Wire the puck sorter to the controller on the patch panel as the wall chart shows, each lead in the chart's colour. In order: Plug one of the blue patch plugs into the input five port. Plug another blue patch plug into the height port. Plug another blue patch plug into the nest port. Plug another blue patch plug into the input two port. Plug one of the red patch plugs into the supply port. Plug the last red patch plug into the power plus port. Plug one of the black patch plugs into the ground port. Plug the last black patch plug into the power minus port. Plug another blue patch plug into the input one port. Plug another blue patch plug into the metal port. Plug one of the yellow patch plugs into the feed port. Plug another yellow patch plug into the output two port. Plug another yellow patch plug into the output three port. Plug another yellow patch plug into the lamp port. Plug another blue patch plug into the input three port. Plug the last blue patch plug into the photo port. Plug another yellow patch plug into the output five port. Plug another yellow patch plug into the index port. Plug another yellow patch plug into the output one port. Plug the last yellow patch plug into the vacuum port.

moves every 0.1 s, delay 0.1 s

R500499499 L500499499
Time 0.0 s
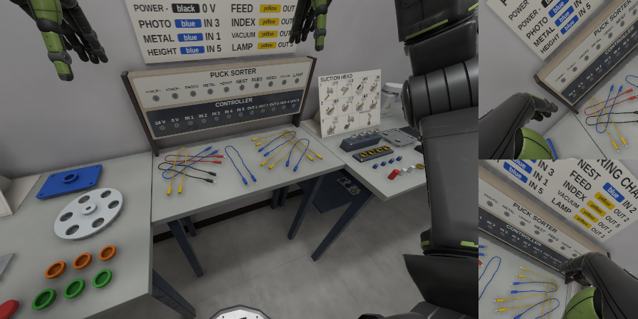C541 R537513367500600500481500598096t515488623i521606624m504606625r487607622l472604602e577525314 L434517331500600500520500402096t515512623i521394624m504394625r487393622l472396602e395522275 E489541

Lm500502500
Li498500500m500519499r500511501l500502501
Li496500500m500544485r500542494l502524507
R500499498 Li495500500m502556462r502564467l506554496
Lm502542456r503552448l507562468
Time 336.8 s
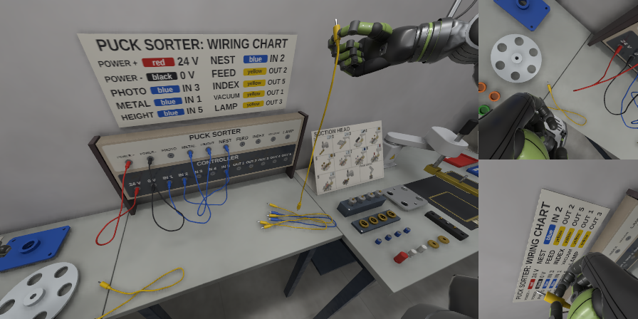C536 R547501358402480498489550586001t517533607i519553610m506545562r490544556l478542551e621549284 L404571285584549522553418478014t517474606i517432608m507456574r490460566l479461559e369555197 E483536

hold
hold
hold
hold
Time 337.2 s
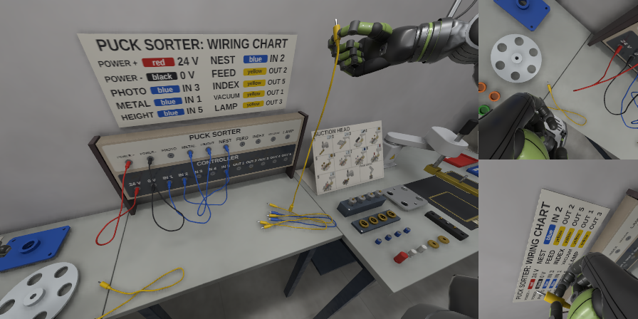C536 R547501358402480498489550586001t517533607i519553610m506545562r490544556l478542551e621549284 L404571285584549522553418478014t517474606i517432608m507456574r490460566l479461559e369555197 E483536

hold
hold
hold
hold
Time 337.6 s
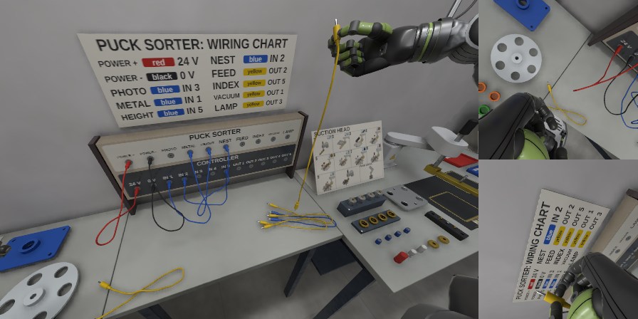C536 R547501358402480498489550586001t517533607i519553610m506545562r490544556l478542551e621549284 L404571285584549522553418478014t517474606i517432608m507456574r490460566l479461559e369555197 E483536

hold
hold
hold
hold
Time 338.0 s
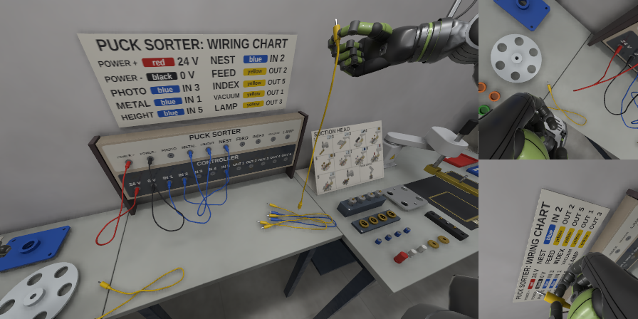C536 R547501358402480498489550586001t517533607i519553610m506545562r490544556l478542551e621549284 L404571285584549522553418478014t517474606i517432608m507456574r490460566l479461559e369555197 E483536

hold
hold
hold
hold
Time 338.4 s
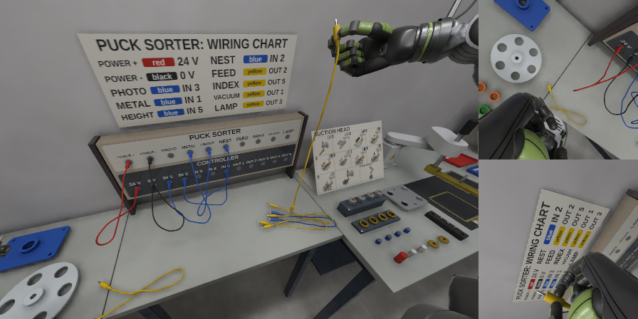C536 R547501358402480498489550586001t517533607i519553610m506545562r490544556l478542551e621549284 L404571285584549522553418478014t517474606i517432608m507456574r490460566l479461559e369555197 E483536

hold
hold
hold
hold
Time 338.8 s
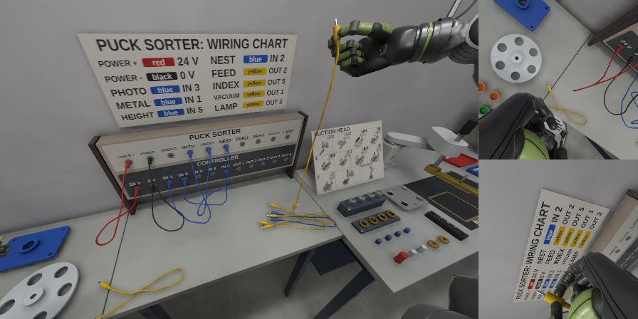C536 R547501358402480498489550586001t517533607i519553610m506545562r490544556l478542551e621549284 L404571285584549522553418478014t517474606i517432608m507456574r490460566l479461559e369555197 E483536

hold
hold
hold
hold
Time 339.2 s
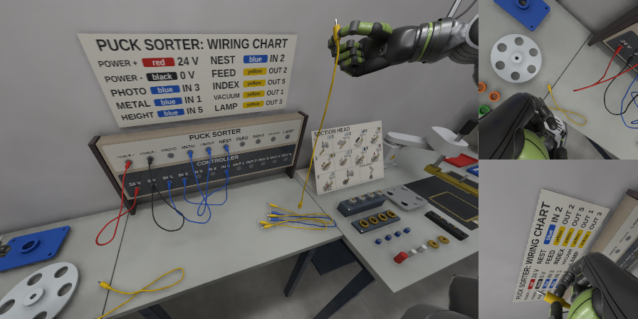C536 R547501358402480498489550586001t517533607i519553610m506545562r490544556l478542551e621549284 L404571285584549522553418478014t517474606i517432608m507456574r490460566l479461559e369555197 E483536

hold
hold
hold
Rt500516492i505478480
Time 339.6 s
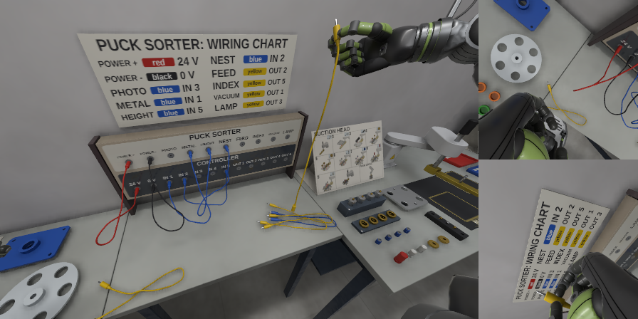C536 R547501358402480498489550586001t517533607i519553610m506545562r490544556l478542551e621549284 L404571285584549522553418478014t517474606i517432608m507456574r490460566l479461559e369555197 E483536

hold
hold
hold
hold
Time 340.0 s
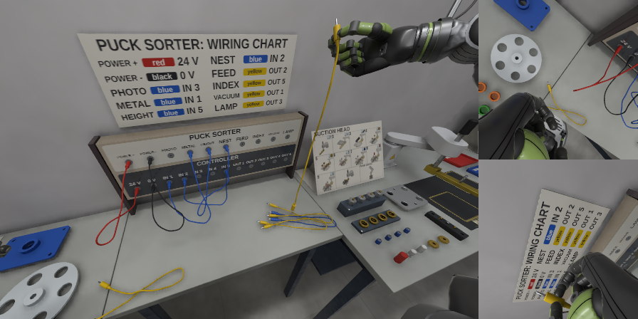C536 R547501358402480498489550586001t517533608i519553610m506545562r490544556l478542551e621549284 L404571285584549522553418478014t517474606i517432608m507456574r490460566l479461559e369555197 E483536

hold
hold
hold
hold
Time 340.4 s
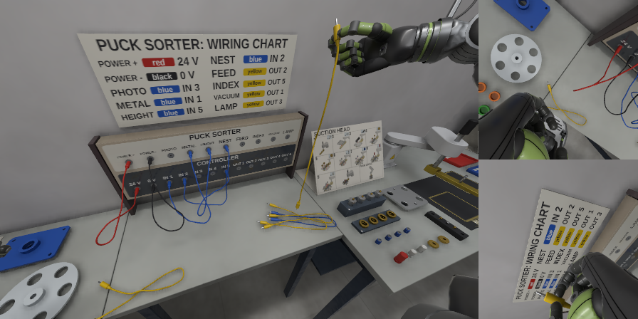C536 R547501358402480498489550586001t517533608i519553610m506545562r490544556l478542551e621549284 L404571285584549522553418478014t517474606i517432608m507456574r490460566l479461559e369555197 E483536

hold
hold
hold
hold
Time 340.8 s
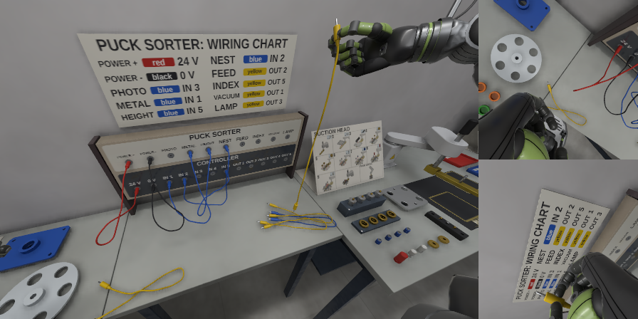C536 R547501358402480498489550586001t517533608i519553610m506545562r490544556l478542551e621549284 L404571285584549522553418478014t517474606i517432608m507456574r490460566l479461559e369555197 E483536

hold
R493501495500500499500
R483504490499499499500
R470507485499496498500
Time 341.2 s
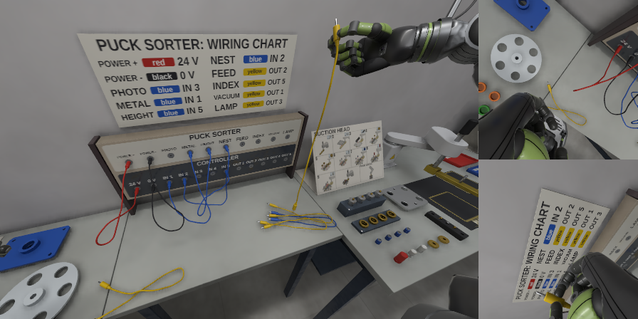C536 R545501357402481498489550586001t517533608i519553610m506545562r490544556l478542551e621549284 L404571285584549522553418478014t517474606i517432608m507456574r490460566l479461559e369555197 E483536

R459510481499495497500
R452513478499494497500t500512494i504482484
R449515476499494497500t499507497i503485488m500500499
R448515474499494496500t500506497i503486489
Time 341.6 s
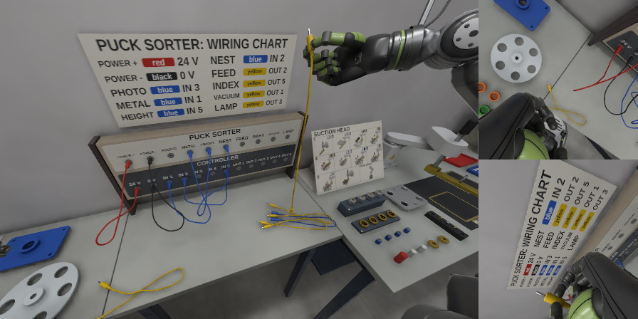C536 R527507349402485491484552584001t517533608i519553610m506545562r490544556l478542551e619547288 L404571285584549522553418478014t517474606i517432608m507456574r490460566l479461559e369555197 E483536

R449514472499494496500e491487512
R449513472499493497500m500500501
R449513473499493497500
R448514475499494496500
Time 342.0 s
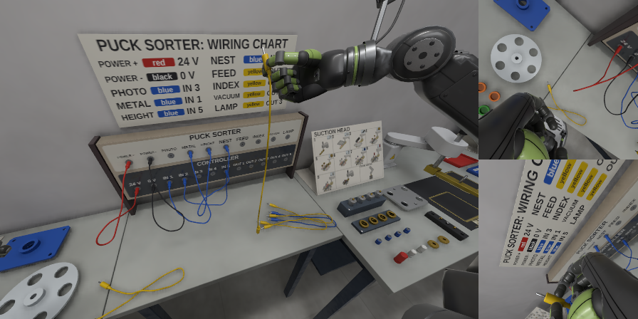C536 R502514336402490481478554581001t517533608i519553610m506545562r490544556l478542551e614542295 L404571285584549522553418478014t517474606i517432608m507456574r490460566l479461559e369555197 E483536

R448514477499494496500e475477522
R450513478499494496500
R454514480499495496500t500508496
R465518487499497495500t500507496
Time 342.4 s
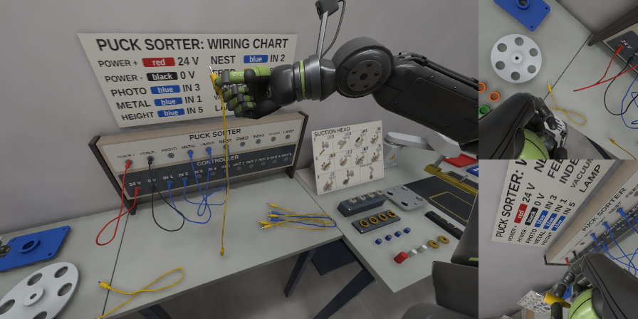C536 R483519327404495473475557579001t517533608i519553610m506545563r490544556l478542551e603532304 L404571285584549522553418478014t517474606i517432608m507456574r490460566l479461559e369555197 E483536

R478523498499500495500
R496525512499504495500
R509524524499507494500
R518518534498508494500
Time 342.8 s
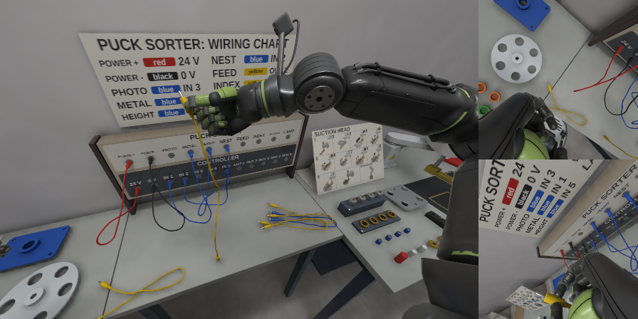C536 R475530329403502475481560578001t517533608i519553610m506545563r490544556l478542551e600531307 L404571285585549522553418478014t517474606i517432608m507456574r490460566l479461559e370555197 E483536

R520512539498508494500e502503499
R522513541498509492500e502500498
R523516539497511491500
R524526535495515489500
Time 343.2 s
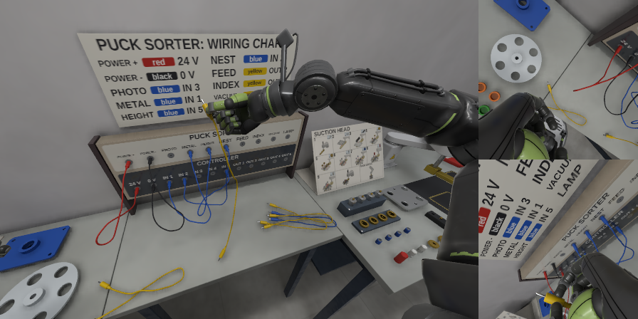C536 R483537346402512487498563577001t517533608i519553610m506545563r490544556l478542551e600532306 L404571285584549522553418478014t517474606i517432608m507456574r490460566l479461559e369555197 E483536

R524537530494518486500t501509496i504485488
R526545526492521484500t501511495i504484487
R526550524490522483500t501513493i504482485e491494505
R527553522489523484500t502514492i505481484e488494507
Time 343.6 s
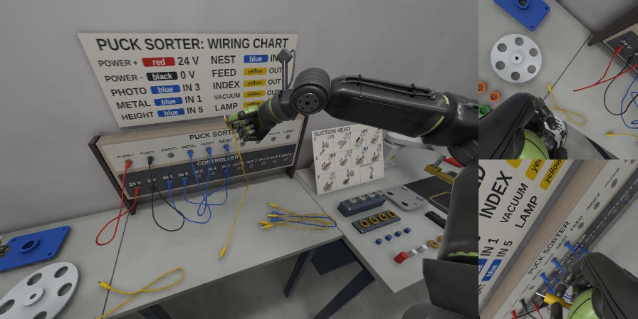C536 R493555360406532511531568566001t517533608i519553610m506545563r490544556l478542551e599531307 L404571285584549522553418478014t517474606i517432608m507456574r490460566l479461559e369555197 E483536

R527553521488523484500t502516491i505480482e486496510
R525552521486521485500t502517490i505479481e481498514
R521548522487519487500e477500516
R514538523489515490500t501517491e475502517
